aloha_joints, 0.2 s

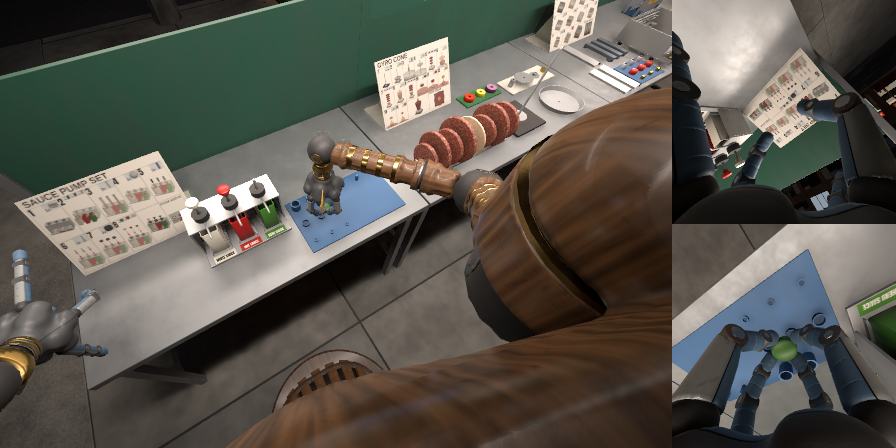R joints 60 51 -98 96 51 -87 24, 632 -281 911, 0 0 -100, 96 27 0, 32, tips 0 -24 178, 25 0 179, 0 27 178, -26 -1 178. L joints 100 77 -125 133 9 -46 -23, 570 439 1082, 75 2 -66, -3 100 0, 57, tips 0 39 179, 146 0 158, 0 -38 179, -145 0 158. Torso joints 544. Base. Camera 94 -32 1773, 45 -25 -86, -48 -88 0
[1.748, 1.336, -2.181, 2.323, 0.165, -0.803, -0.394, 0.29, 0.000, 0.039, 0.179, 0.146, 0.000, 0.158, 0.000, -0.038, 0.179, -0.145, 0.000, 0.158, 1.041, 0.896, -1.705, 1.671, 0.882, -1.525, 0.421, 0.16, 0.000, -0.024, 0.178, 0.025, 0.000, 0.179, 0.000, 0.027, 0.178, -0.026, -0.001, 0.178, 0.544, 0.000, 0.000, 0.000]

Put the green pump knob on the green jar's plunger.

[1.749, 1.337, -2.182, 2.324, 0.164, -0.801, -0.394, 0.30, 0.000, 0.039, 0.179, 0.146, 0.000, 0.158, 0.000, -0.039, 0.179, -0.146, 0.000, 0.158, 0.932, 0.935, -1.640, 1.662, 0.927, -1.565, 0.439, 0.09, 0.000, -0.015, 0.174, 0.009, 0.000, 0.171, 0.000, 0.012, 0.171, -0.011, 0.000, 0.171, 0.544, 0.000, 0.000, 0.000]
